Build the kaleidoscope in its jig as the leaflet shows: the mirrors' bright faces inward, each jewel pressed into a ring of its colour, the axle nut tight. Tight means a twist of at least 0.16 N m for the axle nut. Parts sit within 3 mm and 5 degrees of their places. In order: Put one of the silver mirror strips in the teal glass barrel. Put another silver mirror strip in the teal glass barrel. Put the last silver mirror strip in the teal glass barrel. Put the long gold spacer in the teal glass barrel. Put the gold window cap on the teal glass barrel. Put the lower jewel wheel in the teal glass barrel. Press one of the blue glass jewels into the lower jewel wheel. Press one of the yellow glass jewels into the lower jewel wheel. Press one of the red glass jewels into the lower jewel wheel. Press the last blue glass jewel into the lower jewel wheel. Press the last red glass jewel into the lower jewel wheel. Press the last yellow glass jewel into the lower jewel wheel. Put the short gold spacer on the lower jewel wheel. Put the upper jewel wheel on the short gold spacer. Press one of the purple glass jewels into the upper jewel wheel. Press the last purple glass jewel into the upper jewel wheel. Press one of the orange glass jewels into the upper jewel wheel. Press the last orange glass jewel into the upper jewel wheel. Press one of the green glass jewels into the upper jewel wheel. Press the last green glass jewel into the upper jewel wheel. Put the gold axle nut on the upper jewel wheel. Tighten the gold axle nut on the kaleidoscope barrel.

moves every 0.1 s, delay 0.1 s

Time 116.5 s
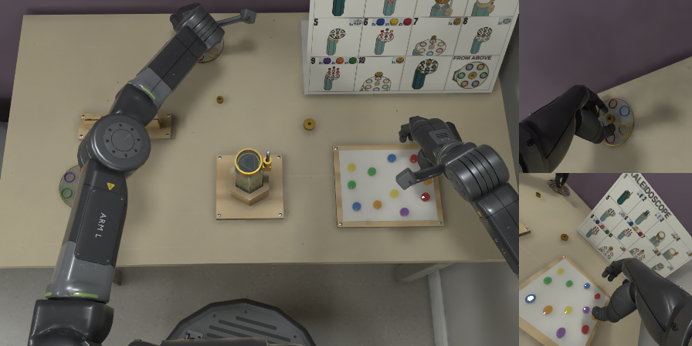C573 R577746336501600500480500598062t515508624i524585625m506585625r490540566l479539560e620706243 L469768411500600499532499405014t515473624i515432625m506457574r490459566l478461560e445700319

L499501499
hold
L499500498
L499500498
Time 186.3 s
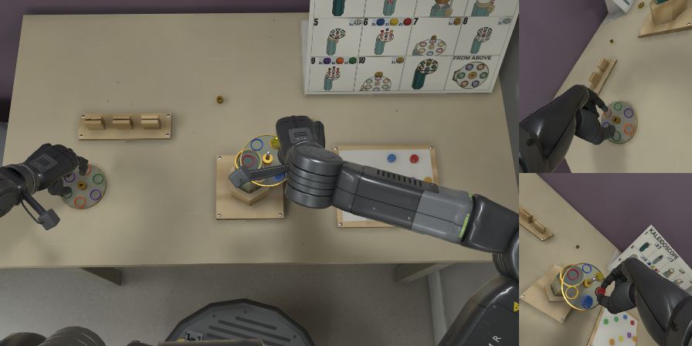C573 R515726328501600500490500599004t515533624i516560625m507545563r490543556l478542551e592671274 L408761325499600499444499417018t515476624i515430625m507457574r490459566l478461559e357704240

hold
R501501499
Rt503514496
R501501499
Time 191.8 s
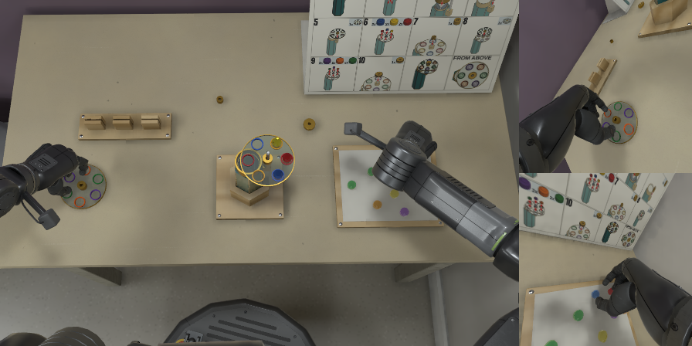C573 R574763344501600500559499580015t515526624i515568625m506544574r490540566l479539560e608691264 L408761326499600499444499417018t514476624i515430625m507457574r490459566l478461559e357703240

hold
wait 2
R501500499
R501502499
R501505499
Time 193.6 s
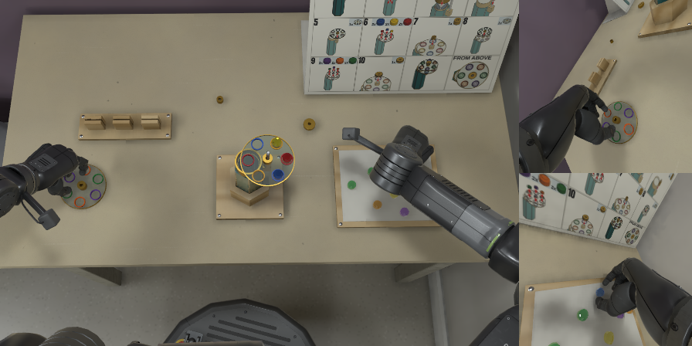C573 R574768343501600500559499580015t515526624i515568625m506544574r490540566l479539560e607694264 L408761326499600499444499417018t514476624i515430625m507457574r490459566l478461559e357703240

hold
R501499499
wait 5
Rt500501500i500499500
Rt500505500i500495500
hold
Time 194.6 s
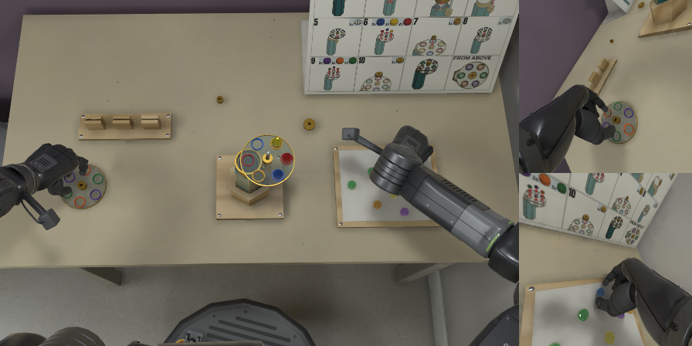C573 R574768343501600500559499580015t515526624i515568625m506544574r490540566l479539560e607694264 L408761326499600499444499417018t515476624i515430625m507457574r490459566l478461559e357703240

Rt500505500i500495500
Rt500504500i500495500
Rt499504500i500495500
Rt499500500i500498500
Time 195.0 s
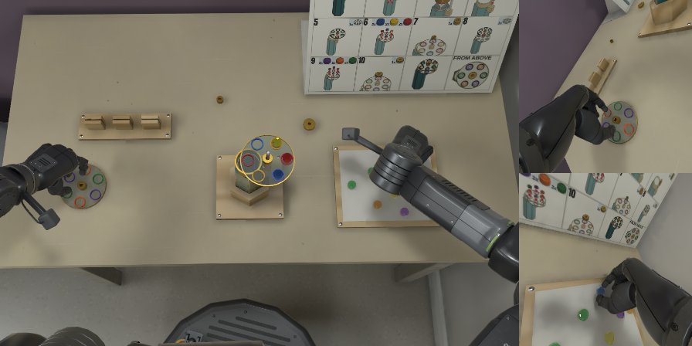C573 R574768343501600500559499580007t515531625i515563626m506544574r490540566l479539560e607694264 L408761326499600499444499417018t515476624i515430625m507457574r490459566l478461559e357703240

Rt500505498i501494498m500500499r500500499l500500499
Rt502511496i502489496m500500497r500500497l500500497
Rt502515495i502486495
Rm500500497r500500497l501500497
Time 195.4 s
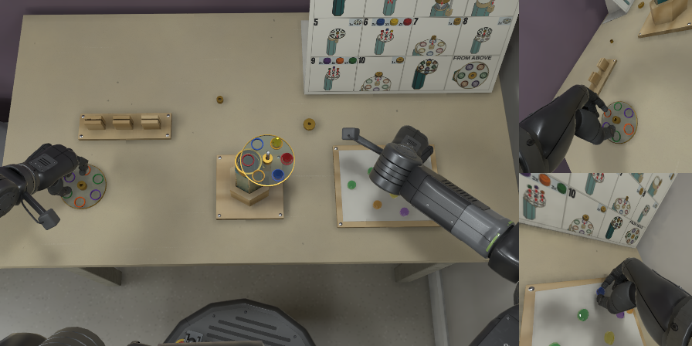C573 R574768343501600500559499580005t515532624i516560625m506544573r490540565l479539558e607694264 L408761326499600499444499417018t514476624i515430625m507457574r490459566l478461559e357703240

Rm500500497r500500497l501501498
Rm500500497l501501498
Rm500500497r500500497l500500498
Rm500500497l500500498
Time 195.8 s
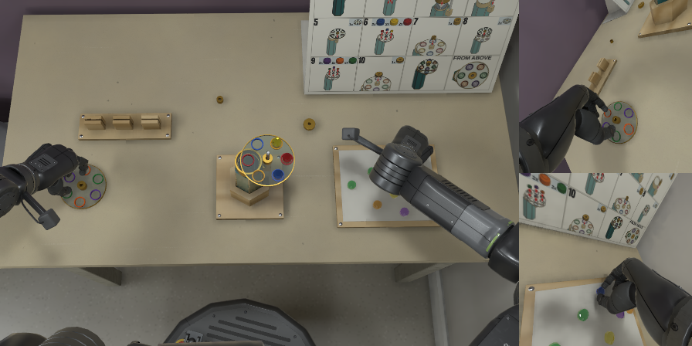C573 R574768343501600500559499580004t515533624i516560625m507544569r490540561l479540555e607694264 L408761326499600499444499417018t514476624i515430625m507457574r490459566l478461559e357703240

Rm500500497r500501497l500500498
R501496500
R501491500m500500497r500501498l500501498
R500486499
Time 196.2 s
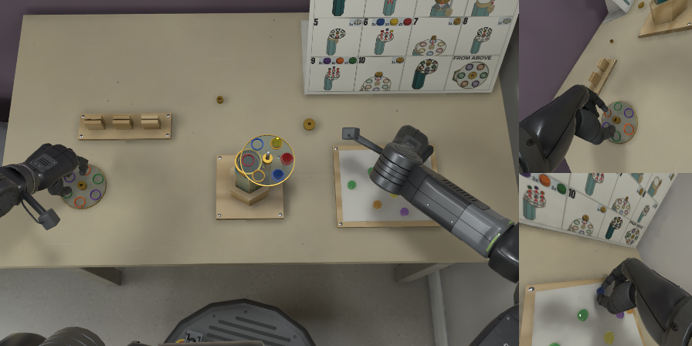C573 R574767344501600500559499580004t515533624i516560625m507544566r490541558l479540553e607694264 L408761326499600499444499417018t514476624i515430625m507457574r490459566l478461559e357703240

R500483499
R497477499500499500500m500501498r500501499l500501499
R493470498499497500500
R488466497499495500500
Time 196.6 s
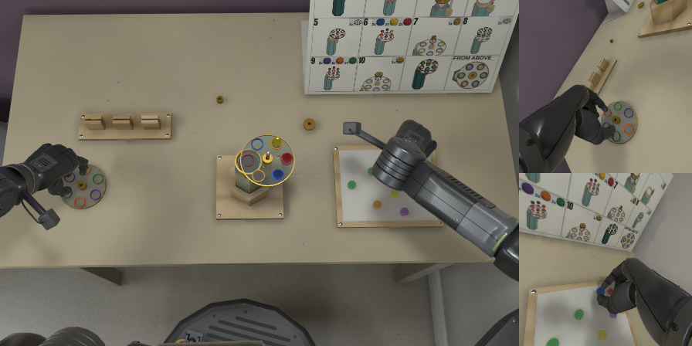C573 R573759343501600500559499581005t515533624i516560625m507545563r490541557l478541551e608691264 L408761326499600499444499417018t515476624i515430625m507457574r490459566l478461559e357703240

R486466497499495500500r499501499
R483467497499495500500
R482470497499495500500
R480471497499494499500
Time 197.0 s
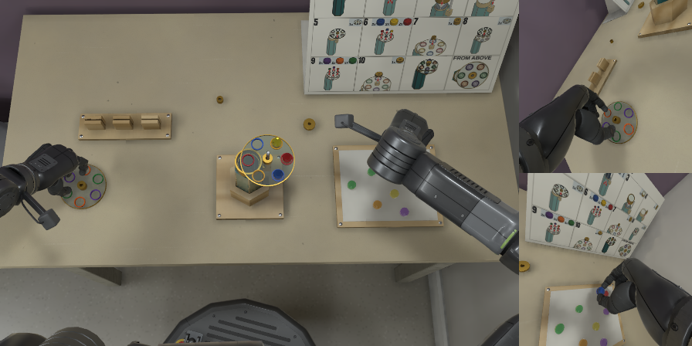C573 R566746342502600499553500585005t515533624i516560625m507546563r490542556l478542551e608684264 L408761326499600499444499417018t515476624i515430625m507457574r490459566l478461559e357703240

R478472497499494499500
R475473496499495500500
R473475496499495500500
R473476496499495500500i502488496r500501500
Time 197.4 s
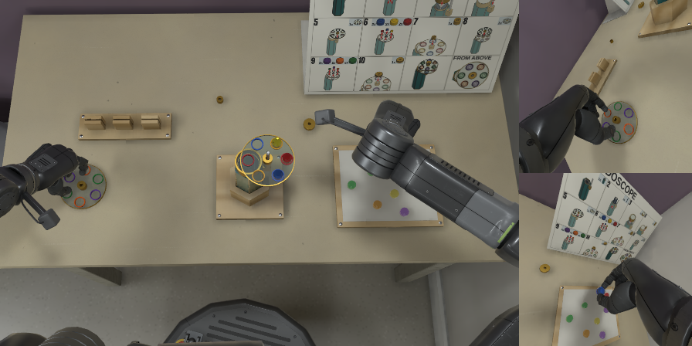C573 R556735341503600498546501589005t515533624i516560625m507546563r490542556l478542551e604678266 L408761326499600499444499417018t514476624i515430625m507457574r490459566l478461559e357703240

R473475496499495500500t501509498i501492498
R474476496499495500500t501506499i501495499m500499501
R474475496499495500500r500500501l500500501
R473475496499495500500i501494498m500499502
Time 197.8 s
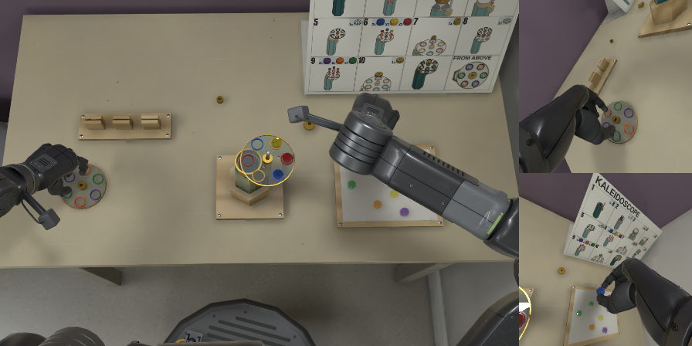C573 R545725339504600497539502592005t515533624i516561626m507545563r490543556l478542551e599673269 L408761326499600499444499417018t515476624i515430625m507457574r490459566l478461559e357703240

R473476496499495500500r500499501l501499501e483483508
R472479496499495500500 Le500500500
R471481497499495500500
R470487496499495500500
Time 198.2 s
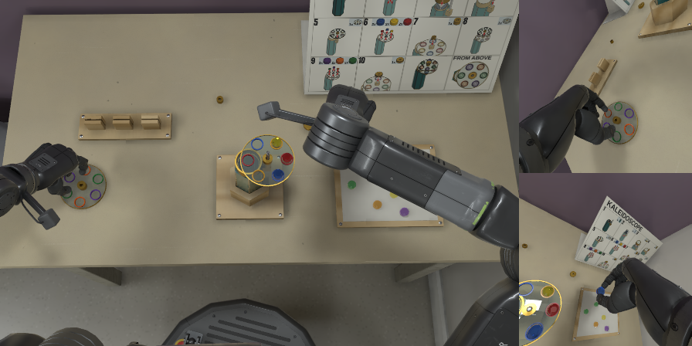C573 R533715337504600496532503595005t516532624i516561625m507544564r490542557l479541552e592666272 L408761325499600499444499417018t515476624i515430625m507457574r490459566l478461559e356702240

R468487497500496500500
R467494497500497500500
R466499497499497500500
R466502497499497500500
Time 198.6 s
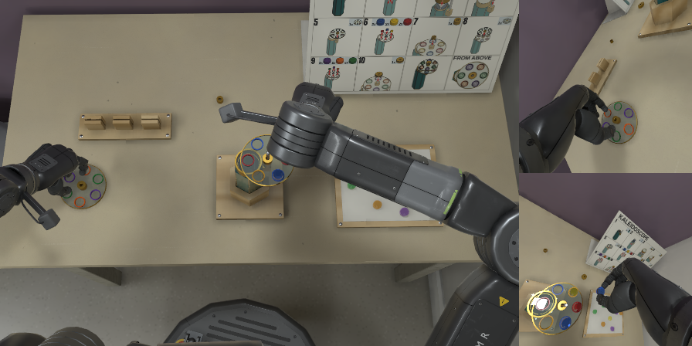C573 R519712336505600495527503596005t516532624i516561625m507544564r490542557l479541552e583664277 L408761326499600499444499417018t515476624i515430625m507457574r490459566l478461559e357703240

R466503497500497500500
R469506497500497501500
R475511498500497501500
R485518499
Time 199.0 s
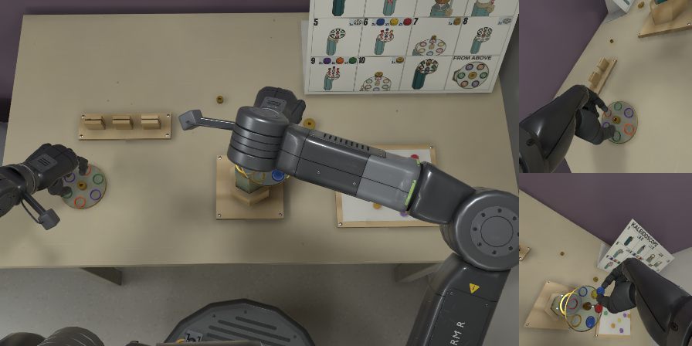C573 R505714335505600494523505597005t516532624i516561625m507544564r490542557l479541552e573663282 L408761326499600499444499417018t514476624i515430625m507457574r490459566l478461559e357703240

R494522499
R499520499e497506503
R501515499 Le500500500
R501508499
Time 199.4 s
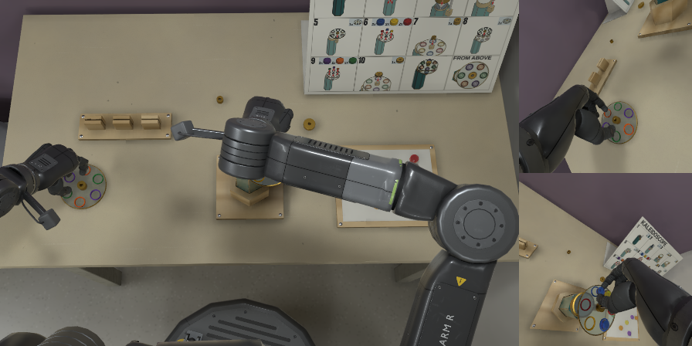C573 R502723335505600494522505598005t516532624i516561625m507544564r490542557l479541552e570667284 L408761326499600499444499417018t515476624i515430625m507457574r490459566l478461559e357704240

hold
hold
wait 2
R500500500
hold
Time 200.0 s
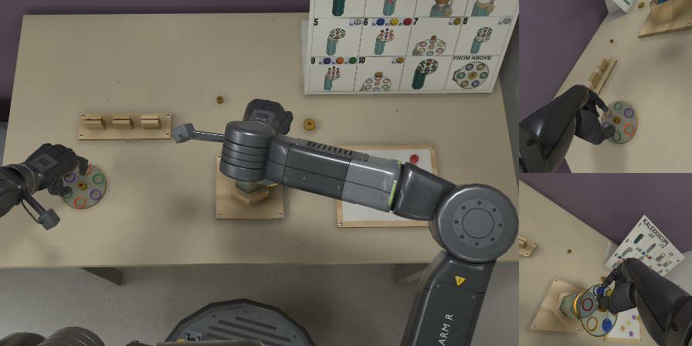C573 R502724335505600494522504598005t516532624i516561625m507544564r490542557l479541552e570667284 L408761326499600499444499417018t515476624i515430625m507457574r490459566l478461559e356703240

R500501501
R500501501
R500502500
hold
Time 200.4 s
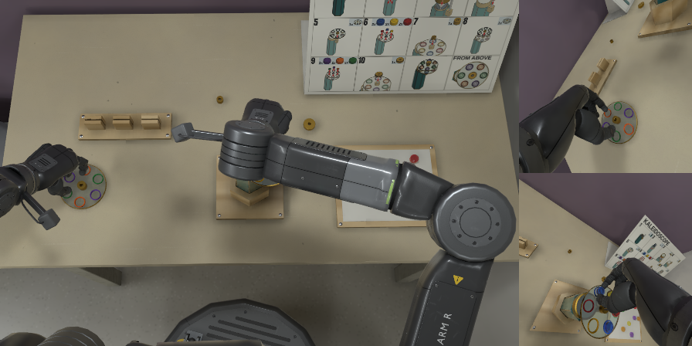C573 R502725335505600494522504598005t516532624i516561625m507544564r490542557l479541552e569668285 L408761326499600499444499417018t514476624i515430625m507457574r490459566l478461559e356703240

R501501499
hold
R501501499
hold
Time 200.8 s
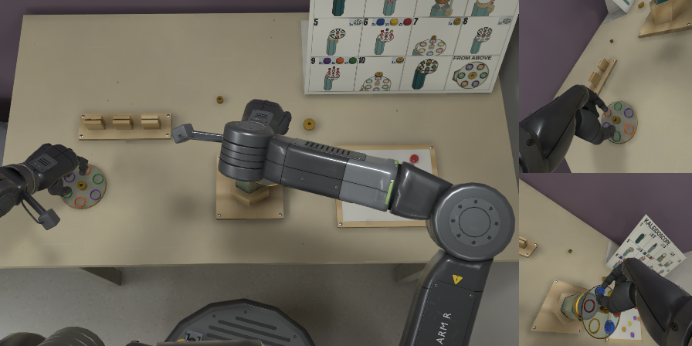C573 R502726335505600494522504598005t516532624i516561625m507544564r490542557l479541552e569668285 L408761326499600499444499417018t515476624i515430625m507457574r490459566l478461559e356703240

R501501500
R501501500
R501501499
R501501499
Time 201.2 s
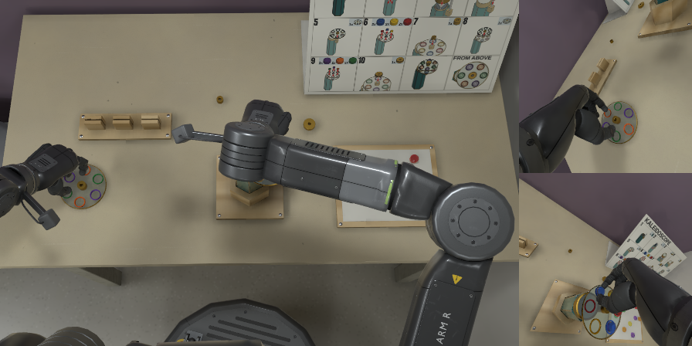C573 R502726335505600494522504598005t516532624i516560625m507544564r490542557l479541552e569668285 L408761326499600499444499417018t514476624i515430625m507457574r490459566l478461559e356703240

R501501500
R501501500
R501501499
R501501499
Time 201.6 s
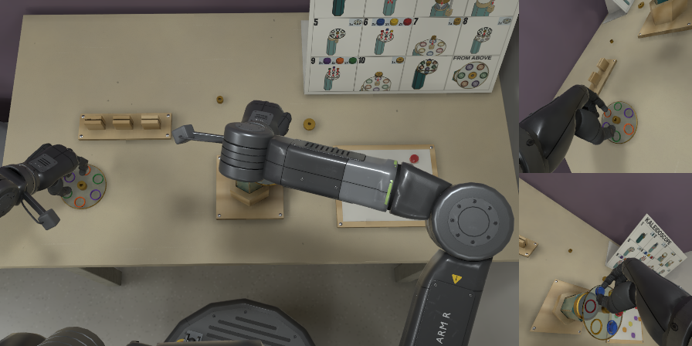C573 R502727335505600494522504598005t515532624i516560625m507544564r490542557l479541552e569669285 L408761325499600499444499417018t514476624i515430625m507457574r490459566l478461559e356703240

R501499499
Rt501508497i501493498
hold
Rm500500499r500501499
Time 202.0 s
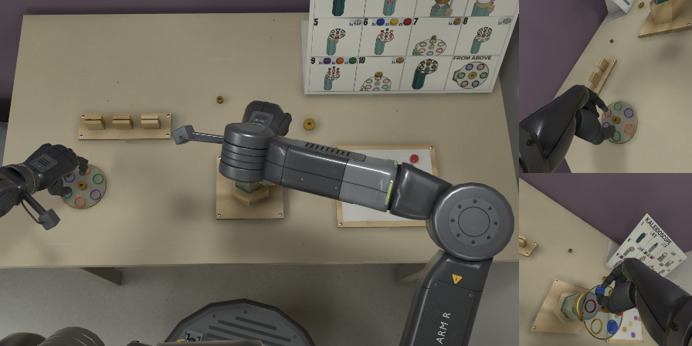C573 R502727335505600494522505598005t515533624i516561625m507544564r490542557l479541552e569669285 L408761326499600499444499417018t514476624i515430625m507457574r490459566l478461559e356703240

Rt501508498
hold
Rt501507498l500501500
Rt500504499i500497499
Rt500500499i500501500l500499500
R501498500t500499500l500499500
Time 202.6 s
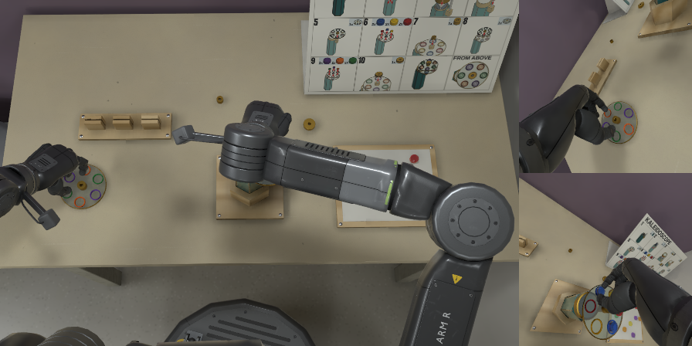C573 R502727335505600494522504598006t515532624i515561625m507544564r490543557l478541552e569669285 L408761326499600499444499417018t514476624i515430625m507457574r490459566l478461559e356703240

Rt500498500i500502500
R501492499t500498500i500502500
R501484499t501497500i500503500
R502475499i500504500m500500502r500499501l501500501
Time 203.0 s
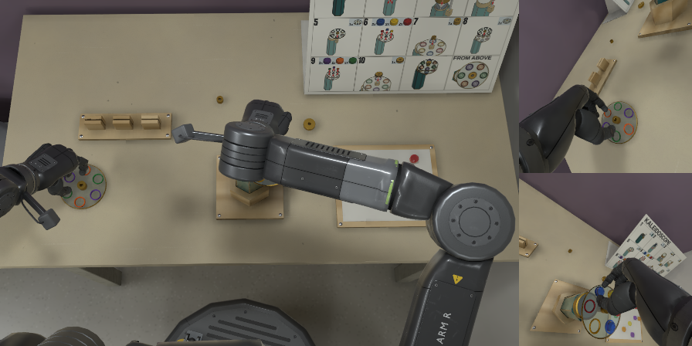C573 R502725335505600494522504598009t515530624i515563625m507544564r490543557l478541552e569668285 L408761326499600499444499417018t514476624i515430625m507457574r490459566l478461559e356703240

R505469500t500497500m500498504r500500503
R514472500500501500500m500500506r500498506l501499505
R525481501501503500500m499500506r500499504
R536492501501505500500m500500503l500499503
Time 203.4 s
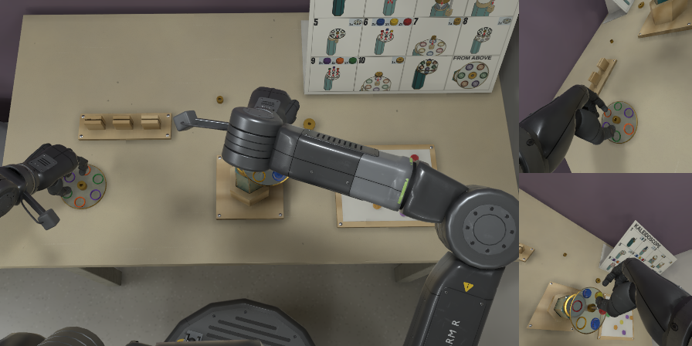C573 R505714336505600495523504597013t515527624i516567625m507543568r490541561l479540555e571663282 L408761326499600499444499417018t515476624i515430625m507457574r490459566l478461559e356703240

R542497502501506500500m500500502r500500502l500500502
R544500502501506501500m500500502l500500502
R543502502501505501500r500500502
R542505502501505500500m500500502r500500502l500500502
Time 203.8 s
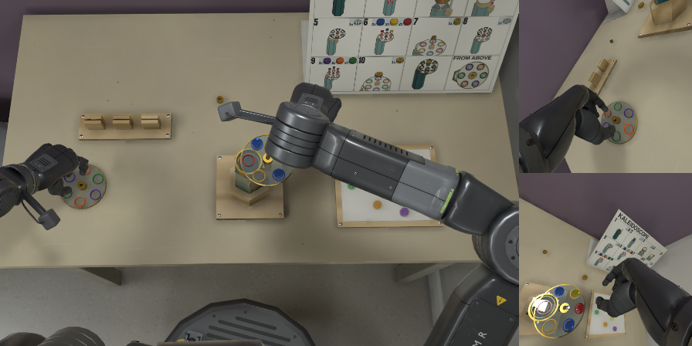C573 R522713337503600496531503595014t515527624i516567625m507543572r490541563l479539558e583663277 L408761326499600499444499417018t514476624i515430625m507457574r490459566l478461559e356703240

R540509502501505500500m500500502
R539514503501504500500
R538519503501503500500r500499501
R537522502501503500500
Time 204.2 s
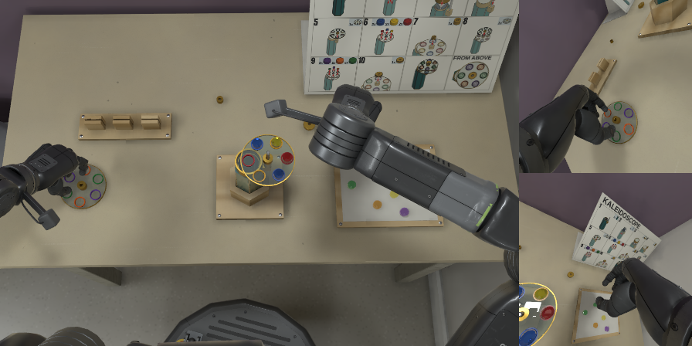C573 R539718339503600497536502593014t515527624i516567625m507543574r490541565l479539559e594667272 L408761326499600499444499417018t514476624i515430625m507457574r490459566l478461559e356703240

R536524501501503500500
R535524502501502501500
R536524502501503500500
R536524502501503500500
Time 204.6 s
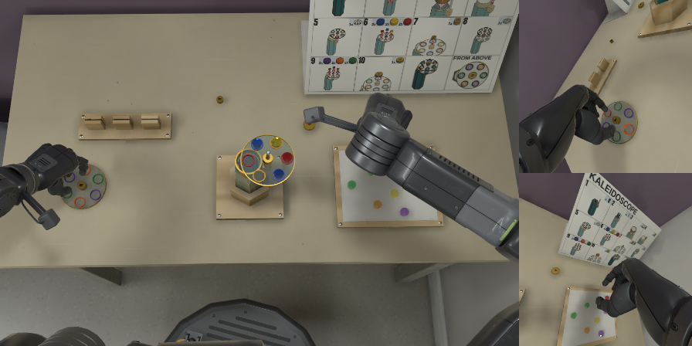C573 R553728340502600498540501592014t515527624i516567625m507543574r490540566l479539559e603673266 L408761326499600499444499417018t515476624i515430625m507457574r490459566l478461559e356703240

R536524502501503500500
R536524502
R536524501501502500500
R536525501501503500500
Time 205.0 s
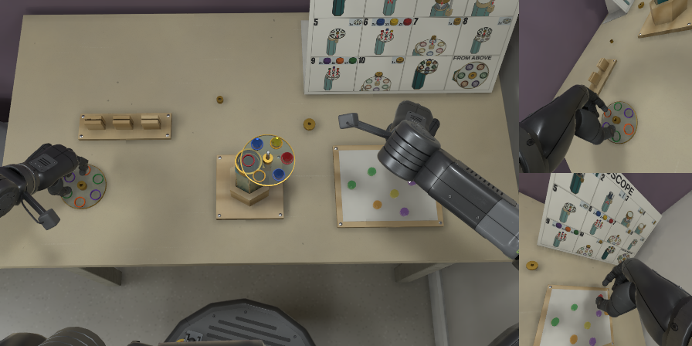C573 R568738342502600499543500590014t515527624i516567625m507543574r490540566l479539559e609680261 L408761326499600499444499417018t515476624i515430625m507457574r490459566l478461559e356703240

R536524502501503501500e510510488
R533526502501503501500
R528527502
R519530501
